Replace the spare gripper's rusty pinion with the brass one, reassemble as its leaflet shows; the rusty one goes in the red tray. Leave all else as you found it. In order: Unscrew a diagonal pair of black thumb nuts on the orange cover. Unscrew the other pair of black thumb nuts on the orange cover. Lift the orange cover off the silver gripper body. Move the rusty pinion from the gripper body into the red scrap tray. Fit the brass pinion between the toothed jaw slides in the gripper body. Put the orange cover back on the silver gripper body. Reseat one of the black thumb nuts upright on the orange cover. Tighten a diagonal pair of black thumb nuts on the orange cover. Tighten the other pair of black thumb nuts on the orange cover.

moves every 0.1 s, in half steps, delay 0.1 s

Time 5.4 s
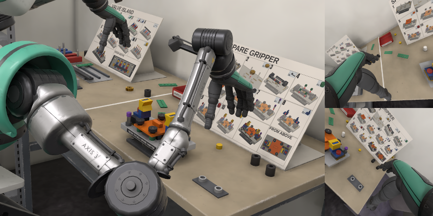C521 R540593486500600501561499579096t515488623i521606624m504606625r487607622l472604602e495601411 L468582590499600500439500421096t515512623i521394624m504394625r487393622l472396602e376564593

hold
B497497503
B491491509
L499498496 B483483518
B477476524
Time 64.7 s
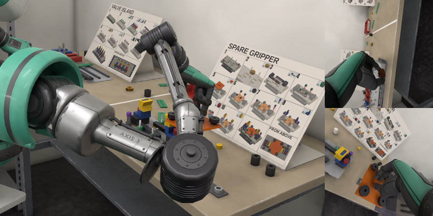C521 R525599500508599488582500558007t515536623i524558625m506558625r490543556l478541551e516590417 L380621640500584554400500499009t515469624i515435625m506455563r490457557l478459552e306581550

L432510568502482500500t501489497i502511497
L430510566502482502500t501487496i502512496l500500499
L432510566500482502500t501486496i502514496m500500499
L434508566500482500500t501484495i502515495
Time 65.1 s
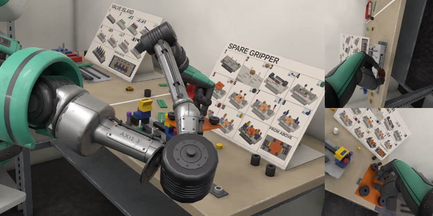C521 R525599500508599488582500558007t515536623i524558625m506558625r490543556l478541551e516590417 L365623655492584553401500486008t515468624i515436625m506455563r490457556l478459551e310582552

L437508563502484500500
L450506551502486500500
L463504536500490502500e529494515
L481500521e519492507
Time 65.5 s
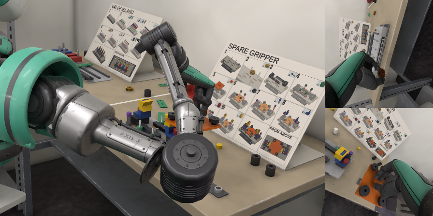C521 R525599501508599488582500558007t515536623i524558625m506558625r490543556l478541551e516591417 L354625666487584552403500477008t515468624i515436625m507455562r490457556l478459551e317583556

L493498507
L500498500502498500500t501490497i502510497
Lt500494499i501506499
Lm500500501
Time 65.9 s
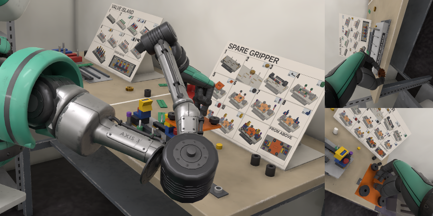C521 R525599500508599488582500558007t515536623i524558625m506558625r490543556l478541551e516590417 L353625667487584553403500475008t515468624i515435625m507455562r490457556l478459551e318582557

Ll500500501
Lt501494498 B501501495
B504503486
L500500500 B506506475
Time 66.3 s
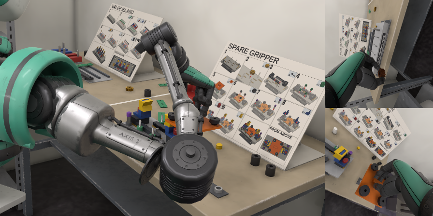C521 R525599499508599488582500557007t515536623i524558625m506558625r490543556l478541551e516590417 L355625667487584553403500476009t515468624i515435625m507455563r490457556l478459551e318582557

B509508465
B511510455
B513512447
B515514439
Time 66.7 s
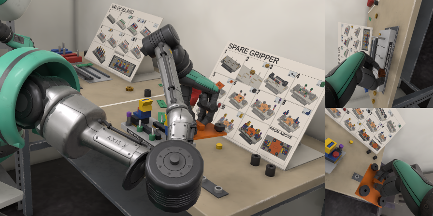C521 R527599490507599487588500547007t515536623i524558625m506558625r490543556l478541551e510590409 L378625676493584554401500488009t515469624i515435625m507455563r490457556l478459551e327582569

B517515432
B519516427
B520517423
B521518420
